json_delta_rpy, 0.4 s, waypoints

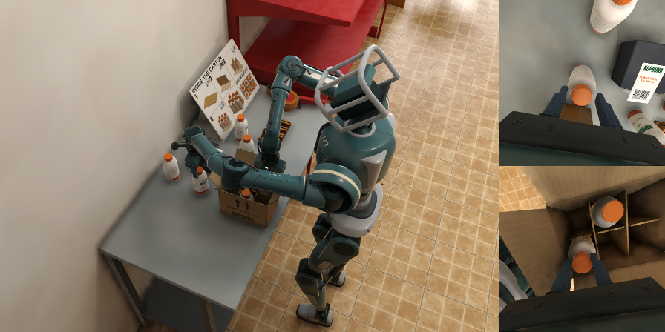R 303 101 1044, 0 0 -100, 100 0 0, 33. L 597 127 1002, 0 0 -100, 0 -100 0, 52. Base. Camera -48 1089 2432, 25 -58 -78, -92 -39 -1

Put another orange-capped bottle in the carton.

{"right": {"position": {"x": 0.1, "y": -0.9, "z": -31.7}, "grip": 0.10}, "left": {"position": {"x": -0.1, "y": -0.2, "z": 0.1}}, "base": {"forward": 0.0, "left": 0.2, "turn_left": 0.0}}
